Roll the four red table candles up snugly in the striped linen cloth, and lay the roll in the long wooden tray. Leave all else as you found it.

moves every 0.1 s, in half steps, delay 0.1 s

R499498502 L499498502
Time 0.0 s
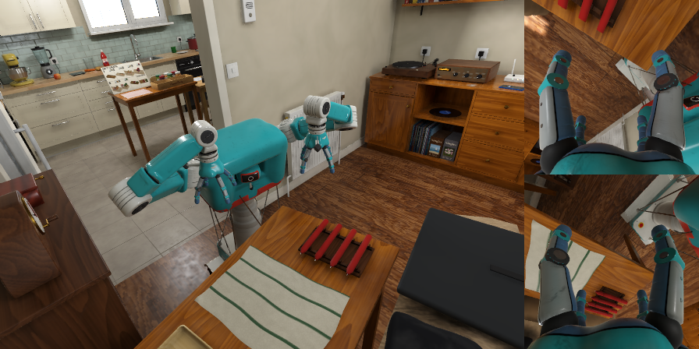C531 R447630452500600500579500561126t500427623i572500623m500572623r428500623e389611428 L537628482500600500421500439126t500573623i573500623m500427623r427500623e575607535

R499494502 L499494502
R498484501e497486503 L497482503e498486501
R497472503e494472507 L497470503e495474505
R497462505e494464507 L497460503498500499500e494466507
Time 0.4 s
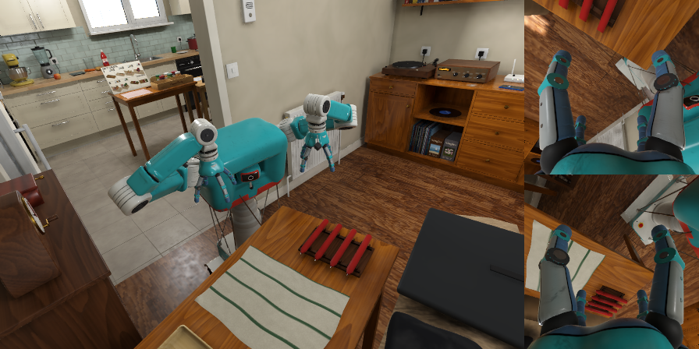C531 R447628452500600500579500561126t500427623i572500623m500572623r428500623e389610428 L537626482500600500421500439126t500573623i573500623m500427623r427500623e574606535

R498454501498500499500e496460507 L499454502e492460506
R500450500e498458508 L498450501e491456504
R499456502e498460506 L498456501e491462504
R499462502e497464505 L499464502e495464505
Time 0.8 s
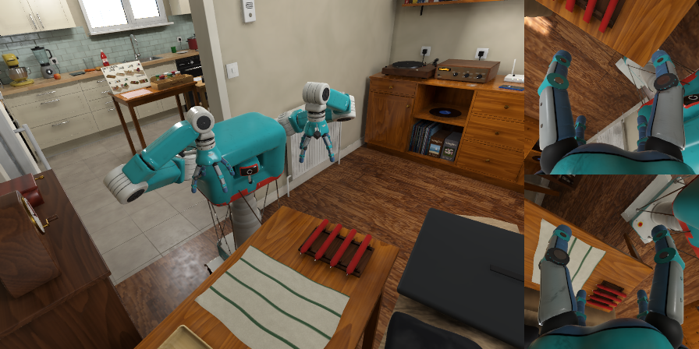C531 R447618453500600499579500561126t500427623i572500623m500572623r428500623e389601430 L537616483500600499421500439126t500573623i573500623m500427623r427500623e572597536

R499466502e495466505 L499466502e497466505
R499462502e497464505 L499460502e495464503
R498460501e497462505 L498460501e493462502
R498460501e497462505 L499462502e495462505
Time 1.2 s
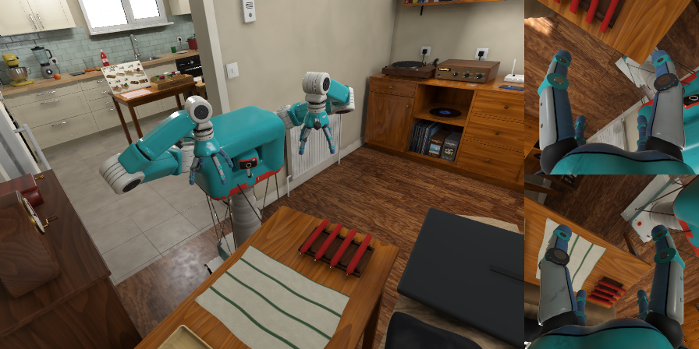C531 R447612453500600499579500561126t500427623i572500623m500572623r428500623e388593431 L537609483500600499421500439126t500573623i573500623m500427623r427500623e571589537

R499462502e497464503 L500462500e495462505
R499460502e497462503 L500458500e495460503
R499456502e497458505 L499456502e495458503
R499454502e497458505 L497456503e495458503
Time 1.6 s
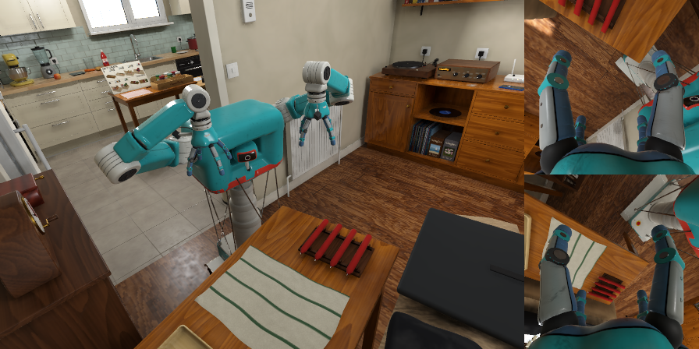C531 R447603453500600499579500561126t500427623i572500623m500572623r428500623e387585432 L537600482500600499421500439126t500573623i573500623m500427623r427500623e570580538

R499456502e497460505 L498458501e495460503
R498460499e497462503 L500458500e495460503
R500460500e497460503 L500458500e495460503
R499458502e497460503 L499460502e495460503
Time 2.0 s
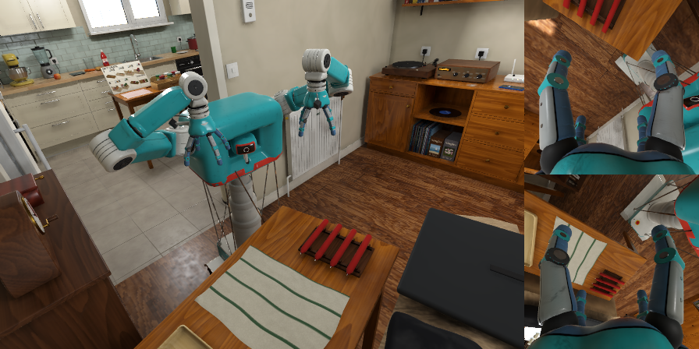C531 R447595453500600499579500561126t500427623i572500623m500572623r428500623e387576433 L537592482500600499421500439126t500573623i573500623m500427623r427500623e569571539

R499458502e499462504 L499460502e495462503
R500462500e498466501 L499462502e496464501
R500466500e498466501 L500466500e498466501
R499472502502500501500e493466502 L500472500500500500500e501468502
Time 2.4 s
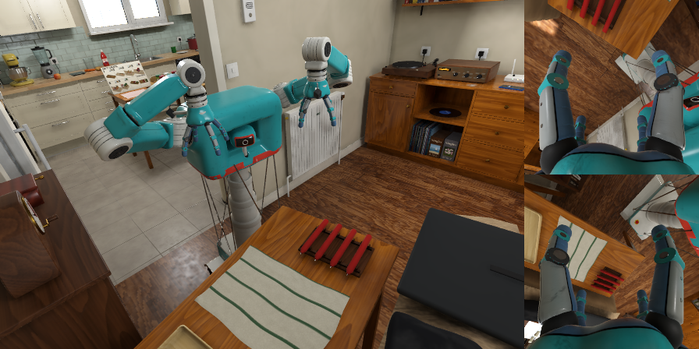C531 R447586452500600499579500561126t500427623i572500623m500572623r428500623e387567434 L537583482500600500421500439126t500573623i573500623m500427623r427500623e568563539

R498484501 L499484502e502482501
hold
hold
R499494502
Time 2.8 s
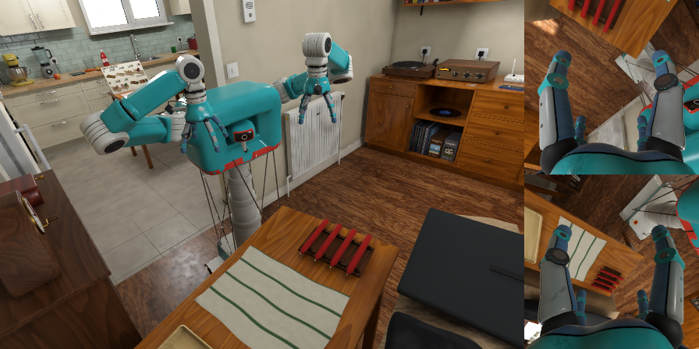C531 R447584452500600500579500561126t500427623i572500623m500572623r428500623e385563434 L537582482500600500421500439126t500573623i573500623m500427623r427500623e568559540

hold
hold
E499507
E498529
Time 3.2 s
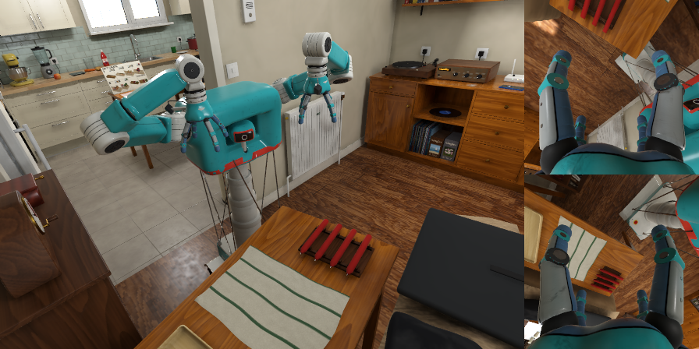C531 R447583453500600500579500561126t500427623i572500623m500572623r428500623e386562434 L537581482500600500421500439126t500573623i573500623m500427623r427500623e568559540

E495558
E493581
E493585
E495566
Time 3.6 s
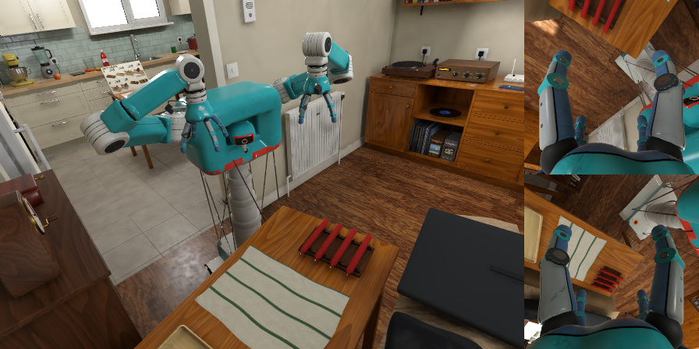C531 R447583452500600500579500561126t500427623i572500623m500572623r428500623e386562434 L537581482500600500421500439126t500573623i573500623m500427623r427500623e568559540

hold
hold
hold
hold
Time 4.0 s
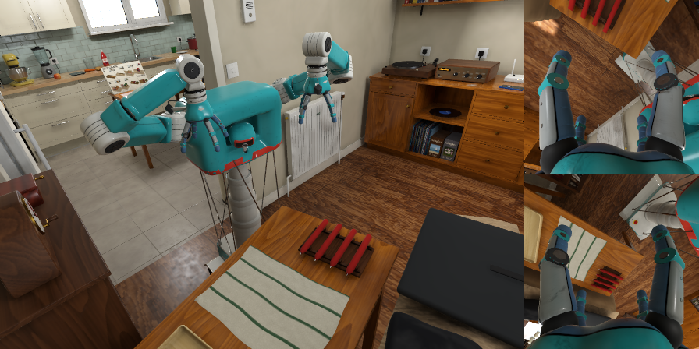C531 R447583452500600500579500561126t500427623i572500623m500572623r428500623e386562434 L537581482500600500421500439126t500573623i573500623m500427623r427500623e568559540

hold
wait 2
R512494501500484500500t500503501i496500501m500496501r504500501e511494498 L511524513500486500500t500495500i495500500m500505500r505500500e519500523
R525492499500470500500t500510503i484500504m500484504r516500504e521488499 L525554526500472500500t500491500i491500500m500509500r509500500e537498545
R533490501500464500500t500504501i496500502m500496502r504500502e525486499 L534566532500466500500t500489500i489500500m500511500r511500500e539496554
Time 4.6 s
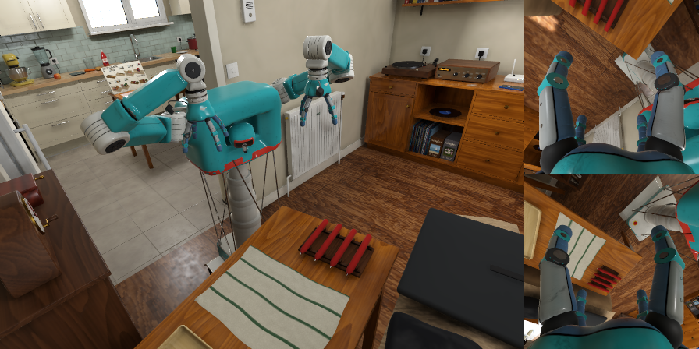C531 R449583452500600500574500568126t500429624i570500624m500570624r430500624e387562434 L539585484500600500426500433126t500570623i570500623m500431623r430500623e570559542

R531490501498464500500t500512502i482500503m500482503r518500503e522484501 L532564530500464500500t500494502i490500503m500510503r510500503e535504547
R527492498498464498500t500498498i504500497m500504497r496500497e522484501 L530562529500466500500t500501500i499500500m500501500r501500500e534518541
R529492498500464498500t500501500i498500500m500498500r502500500e522486501 L532566530500466500500t500495499i493500499m500507499r507500499
R531492499500464500500t500513501i481500500m500481500r519500500e524482503 L534566530500466500500t500492498i493500498m500507498r507500498
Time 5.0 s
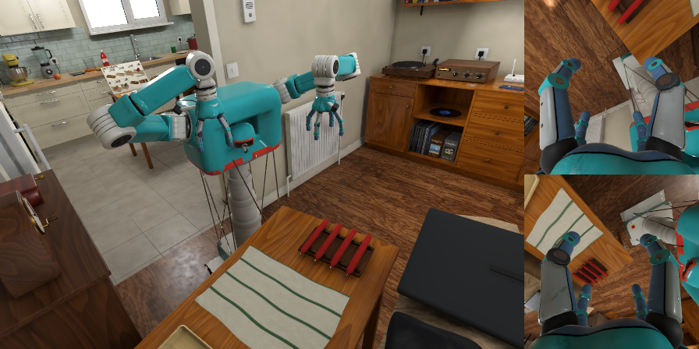C531 R456582452500600500552500585110t500436625i560500626m500560626r440500626e392559434 L546600490500600500446500416110t500563624i561500625m500439625r439500625e578560552

R531490499500464500500t500502499i502500498m500502498r498500498e521480505 L534564530500466500500t500490499i491500499m500509499r509500499
R529490498500464500500i506500497m500506497r494500497e526482504 L535562528500466500500t500492500i489500500m500511500r511500500
R529490498498464500500t500502498i503500498m500503498r497500498e526484504 L535562528500466500500t500493500i488500500m500512500r512500500
R531490497498464500500t500499499i503500498m500503498r497500498e523484505 L537564529500466500500t500494500i488500500m500512500r512500500
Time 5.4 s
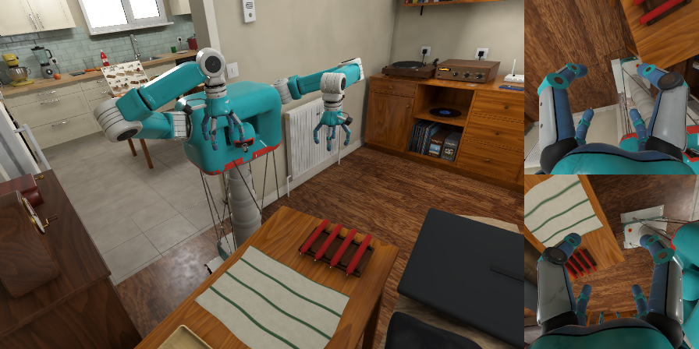C531 R462581451500600501530500595103t500440625i557500625m500557625r443500625e397555435 L553614496500600500466500406090t500552623i551500623m500449623r449500623e585567560

R531490497500466498500t500508500i491500500m500491500r509500500e523482507 L533560528500468500500t500493500i488500500m500512500r512500500
R531492499500466498500t500499499i501500499m500501499r499500499e523482507 L518534519500482500500t500493500i495500500m500505500r505500500
R529492498500464500500t500501499i500500499m500500499r500500499e523484507 L505508507500494500500t500492500i495500500m500505500r505500500
R529492498500464500500t500503500i497500500m500497500r503500500e524482510 Lt500498500i495500499m500505499r505500499
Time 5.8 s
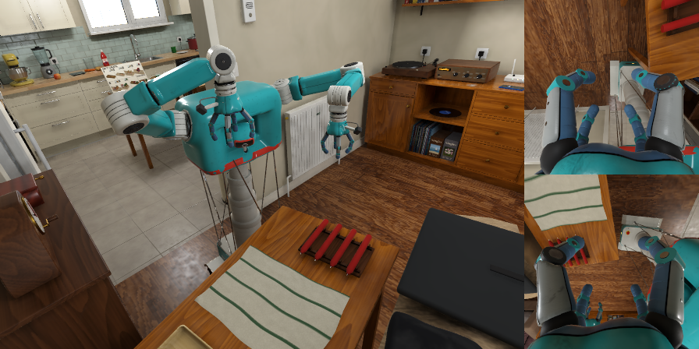C531 R470580450500600500504500600096t500445624i554500624m500554624r446500624e403551436 L559626501500600500487500401068t500544623i538500623m500462623r462500623e588572567

R529492498500464500500t500502500i499500500m500499500r501500500e523484509 Lt500487498i479500494m500521494r521500494
R529492500498464500500t500509500i488500500m500488500r512500500e525490506 Lt500495500i499500500m500501500r501500500
R529492500498464498500t500502499i498500499m500498499r502500499e527492506 Lt500496500
R531492499500464498500t500509499i487500499m500487499r513500499e530494505 Lt500501501
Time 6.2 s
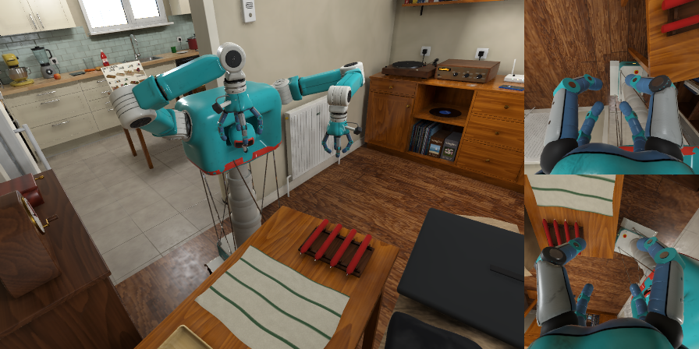C531 R476579450500600500476500597091t500447623i552500624m500552624r448500624e409548438 L560626501500600500488500401046t500534622i526500621m500474621r474500621e588572567

R531490499500464500500t500499500i502500500m500502500r498500500e531492507
R531490501500464500500t500499500i503500500m500503500r497500500e531494507
R531492501500464500500t500499500i503500500m500503500r497500500e529494509
R531492499500464500500t500501500e531494509
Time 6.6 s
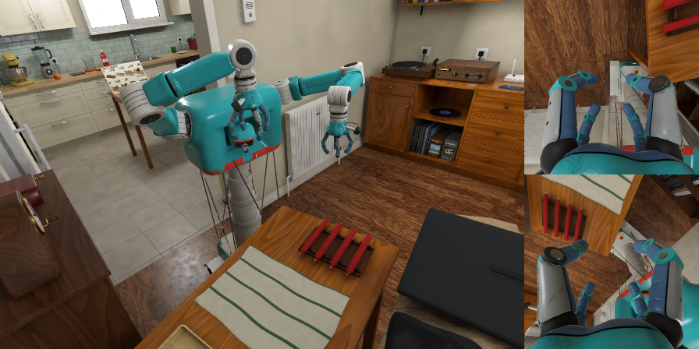C531 R484577449500600501447499585085t500450623i549500623m500549623r451500623e415546439 L560626501500600500488500401055t500535623i534500623m500466623r466500623e588572567

R531492499498466498500t500503500i497500500m500497500r503500500e529494509
R529492498498466498500t500508500i489500499m500489499r511500499e527496508
R529492498500464500500t500503500i497500500m500497500r503500500e526494510
R529492500500464500500t500507499i490500499m500490499r510500499e528494511
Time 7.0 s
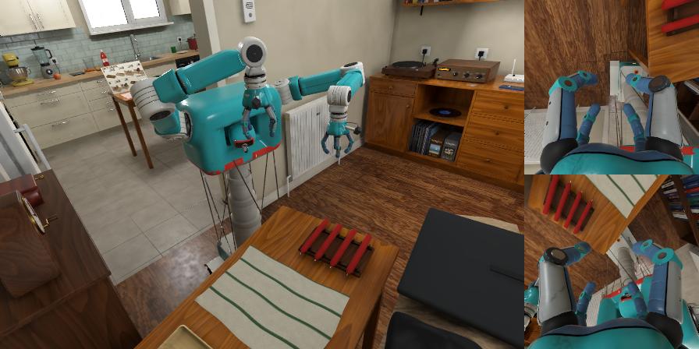C531 R490577449500600500429500570078t500454623i545500623m500545623r455500623e422545441 L560626501500600500488500401056t500535623i534500623m500466623r466500623e588572567

R528492502500464500500t500500501i499500500m500499500r501500500e526494512
R529492500500464500500t500501500i501500500m500501500r499500500e528498512
R529490498500464498500i500500501m500500501r500500501
R529490498500464498500t500502500i500500501m500500501r500500501e530498513
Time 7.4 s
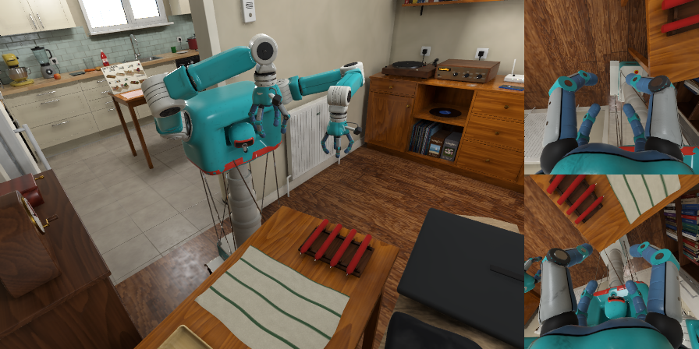C531 R498576448500600501411499545070t500458623i541500623m500541623r459500623e428544444 L559626501500600500488500401056t500535623i534500623m500466623r466500623e588572567

R529492498498464500500t500504500i497500500m500497500r503500500e529492519
R531492501498464500500t500508499i488500498m500488498r512500498e531496517
R529492500500466500500t500502500i498500500m500498500r502500500e532502513
R516494500500480500500i501500500m500501500r499500500
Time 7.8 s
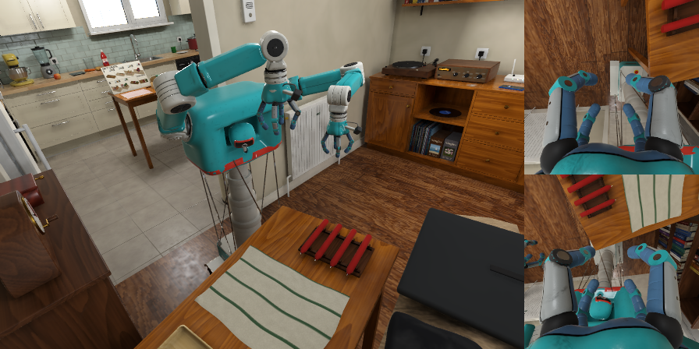C531 R504574448500600500402500522062t500462623i537500623m500537623r463500623e435544447 L559626501500600500488500401056t500535623i534500623m500466623r466500623e588572567

hold
hold
hold
R500498502
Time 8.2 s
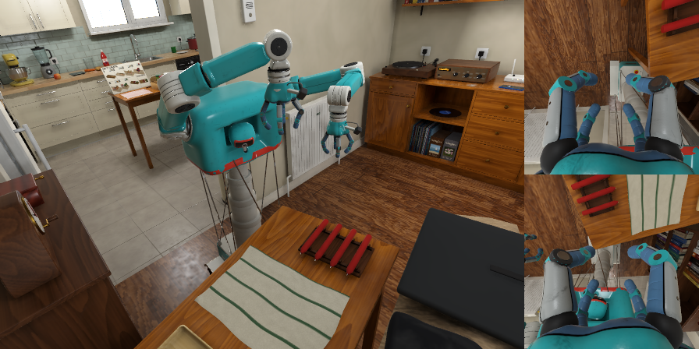C531 R506574448500600501401500513063t500462623i538500623m500538623r462500623e438544448 L559626501500600500488500401056t500535623i534500623m500466623r466500623e588572567

hold
R498496502
R497494503 L497494503
hold
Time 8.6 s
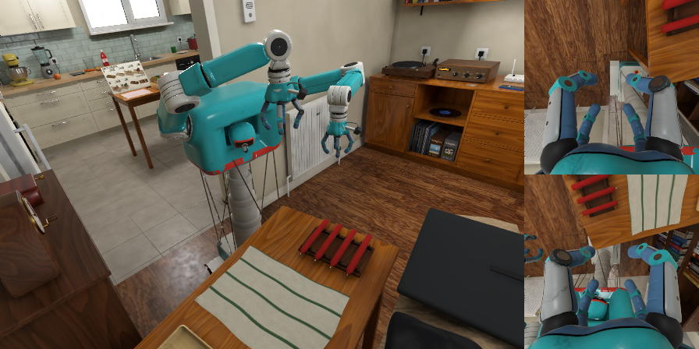C531 R506574447500600501401500513063t500462623i538500623m500538623r462500623e438544448 L559626501500600500488500401056t500535623i534500623m500466623r466500623e588572567

R500496502
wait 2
B500500498
B498500493
B496500484
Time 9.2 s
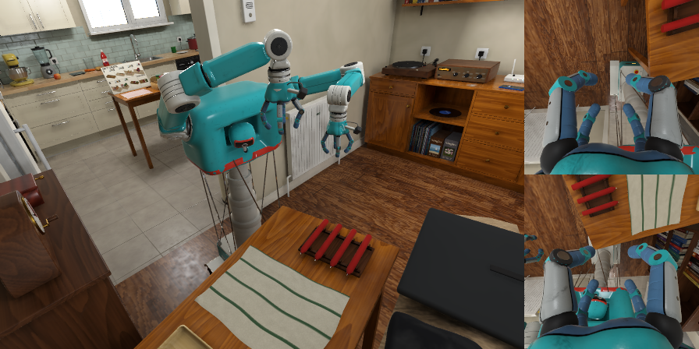C531 R506574448500600501401500513063t500462623i538500623m500538623r462500623e438544448 L559626501500600500488500401056t500535623i534500623m500466623r466500623e588572567

B495500475
R495496503 L498496502 B493499467
B490498460
L498498500 B489497452
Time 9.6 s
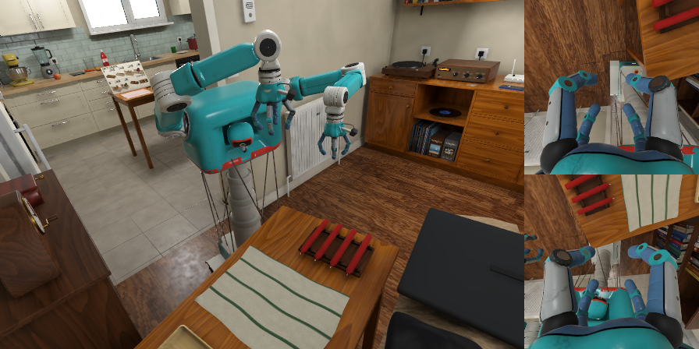C531 R499574447500600500402500519063t500462623i538500623m500538623r462500623e430544452 L555626497500600500481500402056t500535623i534500623m500466623r466500623e588572561

R498496502 B488496444
B486494436
R498498500 B485493426
L498496500500502500500 B484492416
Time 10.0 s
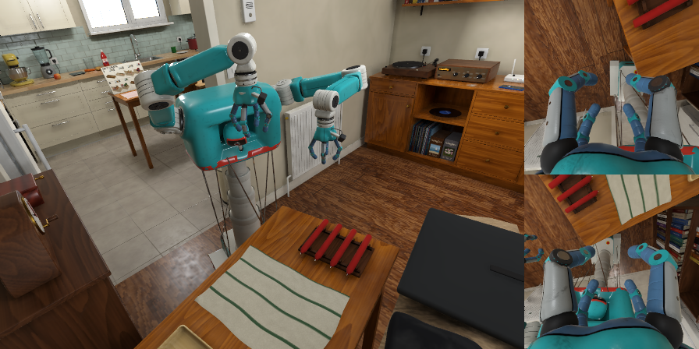C531 R482574447500600501405500532063t500462623i538500623m500538623r462500623e415544461 L545626489500600500469500405056t500535623i534500623m500466623r466500623e586572549

R496496500 B483490409
B483488401
B483486395
B484484392
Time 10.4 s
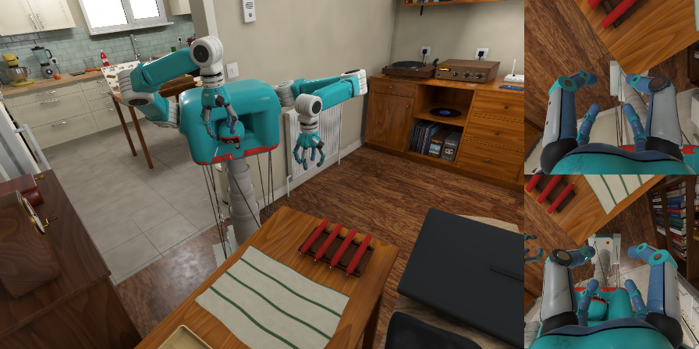C531 R458574451500600500413500550063t500462623i538500623m500538623r462500623e395544478 L528626480500600500450500413056t500535623i534500623m500466623r466500623e580572531

B484482391
R500498500 L499498498 B484480390
B484478391
B484475393
